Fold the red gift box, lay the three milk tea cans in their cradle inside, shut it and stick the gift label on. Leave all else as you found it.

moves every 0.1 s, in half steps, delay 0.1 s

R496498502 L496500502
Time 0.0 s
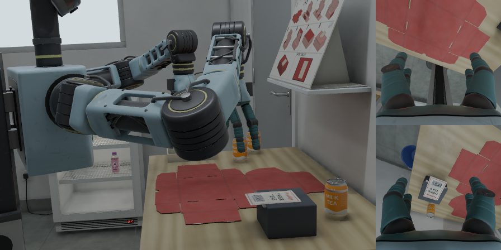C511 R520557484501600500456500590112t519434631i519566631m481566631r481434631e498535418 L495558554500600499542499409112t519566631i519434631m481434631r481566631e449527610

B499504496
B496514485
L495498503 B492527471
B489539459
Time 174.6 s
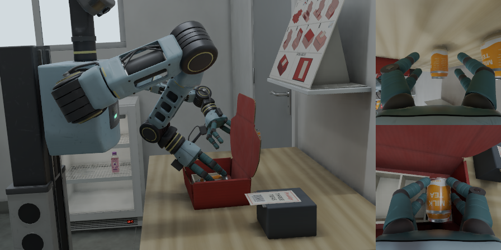C511 R514596541573568491510476403028t519478631i519522631m481531633r481470633e500506497 L533596648539571441584500554069t519543631i519457631m481457631r481543631e440532675

hold
R499500498500500500500
hold
hold
L499498498
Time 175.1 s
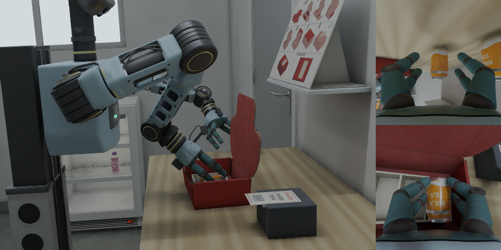C511 R514596541572569491510477403028t519478631i519522631m481531633r481470633e500506497 L534596648539571441584500554069t519543631i519457631m481457631r481543631e441532675

R499500498500500500500
hold
hold
hold
R499500498500500500500
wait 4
Rt499487500i500512500m500465485r500534485
Rt499482500i500518500m500471488r500528488
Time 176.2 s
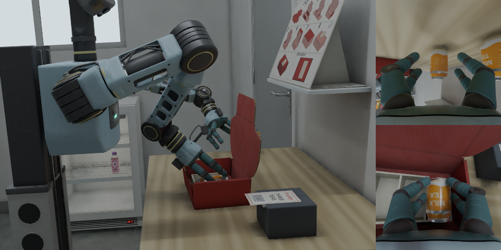C511 R514596541572569491510477403033t519475631i519524631m481531632r481470632e500506496 L534596648539571441584500554069t519543631i519457631m481457631r481543631e441532675

Rt500485500m500472489r500526489
Rm500474490r500525490
Rm500475492r500524492
Rt500499500m500477492r500522493
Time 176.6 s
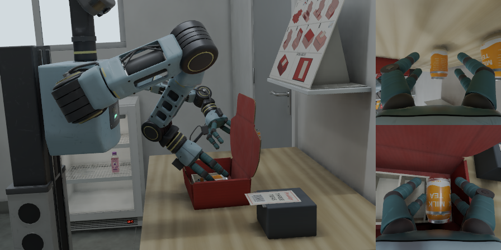C511 R514596541572569491510477403063t519460631i519540631m481531631r481469631e500506496 L534596648539571441584500554069t519543631i519457631m481457631r481543631e441532675

Rm500479493r500521494
Rm500480494r500519494
Rm500482495r500518495
Rm500483496r500516496
Rm500485496r500515496
Rm500486497r500513497
Rm500488498r500512498
Rm500490498r500510498
Rm500491499r500509499
Rm500493499r500507499
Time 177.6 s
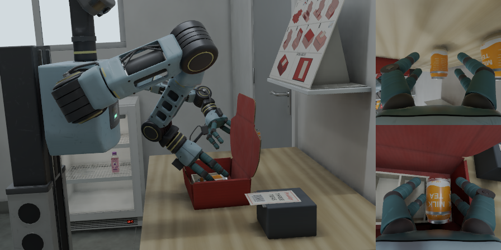C511 R514596541572569491510477403064t519460631i519540631m481532630r481468630e500506496 L534596648539571441584500554069t519543631i519457631m481457631r481543631e441532675

Rm500494499r500506499
Rm500495500r500504500
Rm500497500r500503500
Rm500498500r500501500
Rm500499500r500500501
Rm500501500r500499500
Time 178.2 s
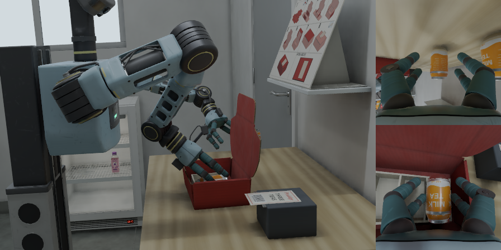C511 R514596541572569491510477403064t519460631i519540631m481533631r481467631e500506496 L534596648539571441584500554069t519543631i519457631m481457631r481543631e441532675

Rm500503500r500498500
Rm500506500r500496500
Rm500506500r500495500
Rm500505500r500495500
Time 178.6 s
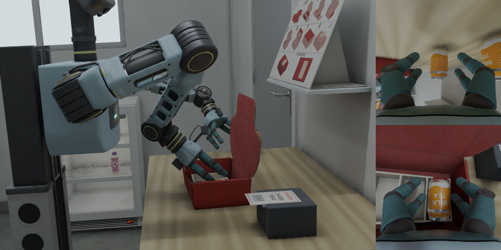C511 R514596541572569491510477403064t519460631i519540631m481536631r481465631e500506496 L534596648539571441584500554069t519543631i519457631m481457631r481543631e441532675

Rr500496500
hold
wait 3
R498498496
R497498495499498498500
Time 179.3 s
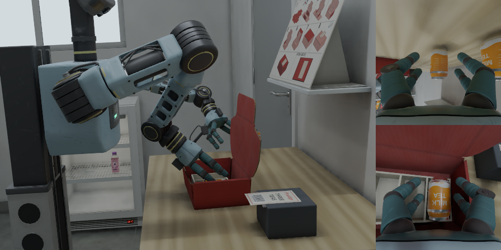C511 R514596541572569491510477403064t519460631i519540631m481540631r481461631e500506496 L534596648539571441584500554069t519543631i519457631m481457631r481543631e441532675

hold
hold
hold
R499488498t500503500i500497500m500497500r500502500 L512512479
R499472498t500508499i500488499m500488499r500512499 L523526460
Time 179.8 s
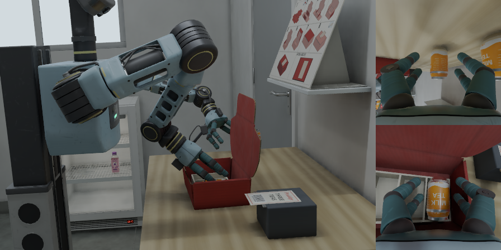C511 R514596540573568491511476404064t519460631i519540631m481540631r481461631e500506496 L534596648539571441584500554069t519543631i519457631m481457631r481543631e441532675

R496444500t500502500i500497500m500498500r500502500 L531536448
R489420501 L531534448
R486406502 L522524458
R486408502 L515516471
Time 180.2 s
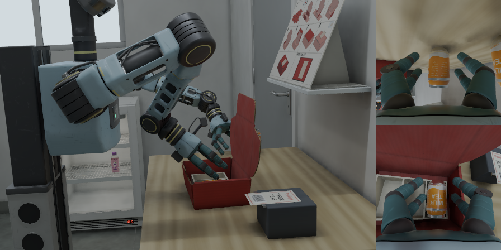C511 R513587540573568492511476403056t519463631i519535631m481536631r481464631e497499492 L539602641538571440584500554069t519543631i519457631m481457631r481543631e448533674

R489434501 L507508483
Ri500501500
hold
hold
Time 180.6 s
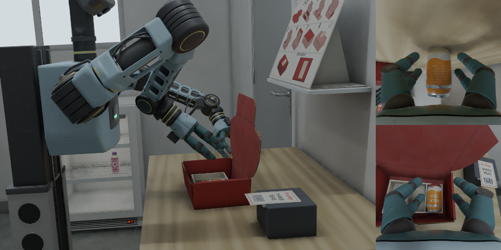C511 R512577541573568492511476404057t519463631i519536631m481537631r481463631e495494488 L541603638539571441584500554069t519543631i519457631m481457631r481543631e450533673

R497498499
hold
hold
L496498497t500493500i500506500m500505500r500495500
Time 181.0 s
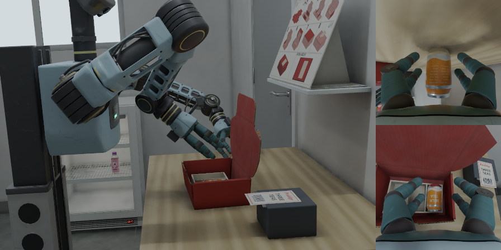C511 R512576541573568491511476404058t519463631i519537631m481537631r481463631e495494488 L541603638539571441584500554069t519543631i519457631m481457631r481543631e450533673

L495496498t500487500i500512500m500511500r500489500
Lt500488500i500512500m500511500r500489500
Lt500488500i500512500m500512500r500488500
Lt500490500i500512500m500512500r500501500
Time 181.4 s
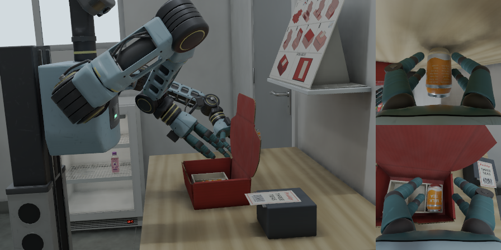C511 R512576541573568491511476404058t519463631i519537631m481537631r481463631e495494488 L540603638539571441584500554044t519529631i519469631m481467632r481533632e450533674

Lt500495500i500505500m500500499
Lt500497500i500505500m500499499r500502499
Lt500492498i500513496m500516496r500482497
Lt500479492i500531486m500536487r500462488
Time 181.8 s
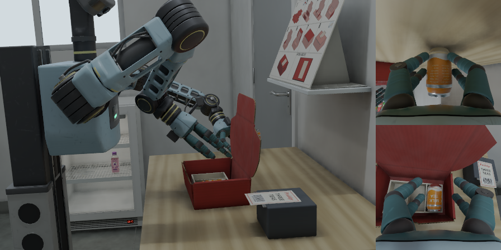C511 R512576541573568491511476404058t519463631i519537631m481537631r481463631e495494488 L540603638539571441584500554027t519522631i519478631m481469631r481534631e450533674

Lt500473487i500539477m500546477r500453479
Lt500479490i500529484m500543479r500457481
Lt499494497i500512493m500540482r500460483
Li500507497m500536485r500463486
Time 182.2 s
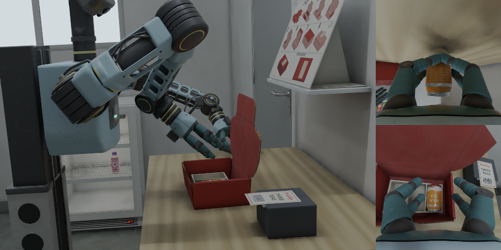C511 R512576541573568491511476404058t519463631i519537631m481537631r481463631e495494488 L540603638539571441584499554000t519508625i519498622m481470631r481532631e449533674

Lt499496499i500505499m500534487r500466488
R506482484505508511500 L499496498t500499500i500501500m500529490r500471491
R517454457518520529500 L499484498t500501501i500499501m500527492r500474493
R524426429529536548500 L491458482515510499500t500503501i500497502m500524493r500477494
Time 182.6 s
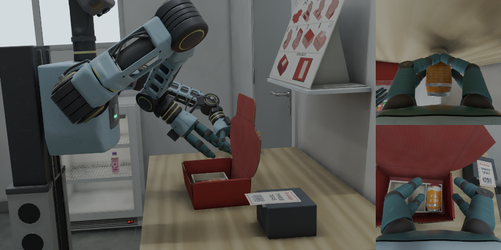C511 R513574539568573490508479403058t519463631i519537631m481537631r481463631e494493482 L540602638538571441584500554000t519509626i519497624m481470631r481533631e449533674

R521412410535548561500 L476420454541528498500t500507503i500490504m500515497r500485497
R512412399536558567500 L463390431566546500500i500492503m500516496
R500420398533564569500 L455374424578558501500t500501501i500497502m500520495r500480496
R490432399526570569500 L454370427580564502500t500494498i500507497m500527492r500473493
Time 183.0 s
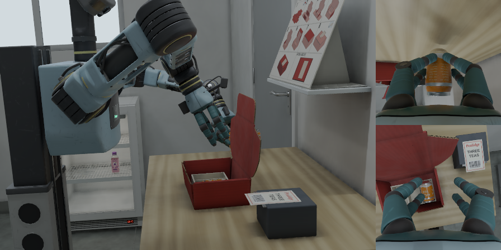C511 R515560523535593491482497402058t519463631i519537631m481537631r481463631e485496454 L535588629527586457594487533010t519515629i519489627m481470631r481533631e448529674

R499514521493488486500e512492525 L508524516484488499500t500491496i500511495m500530490r500470491
Lt500494497
L521574554
L505522529486486498500i500503499
